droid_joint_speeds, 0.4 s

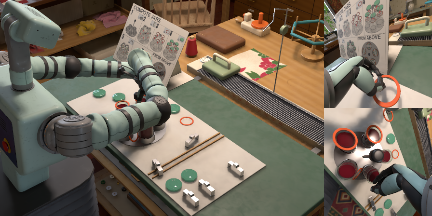R joints 83 19 -62 75 125 -140 113, 456 -7 158, -61 -28 -74, 78 -2 -63, 4, tips 13 31 105, 17 49 105, 4 47 106. L joints 66 27 -57 51 43 -73 131, 709 197 47, 35 -24 -91, -57 -82 -1, 0, tips 15 -30 91, 17 -43 92, 6 -37 56. Torso joints 258. Base. Camera -345 -1130 1195, 50 63 -60, 77 -63 -1

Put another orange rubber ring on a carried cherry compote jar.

[0.04, 0.02, -0.01, 0.00, 0.05, -0.01, 0.01, 1.00, 0.000, 0.011, 0.000, 0.000, -0.016, 0.001, 0.000, -0.010, 0.000, 0.00, 0.00, 0.00, 0.00, 0.00, 0.00, 0.00, 1.00, 0.000, 0.000, 0.000, 0.000, 0.000, 0.000, 0.000, 0.000, 0.000, 0.000, 0.000, 0.000, 0.000]
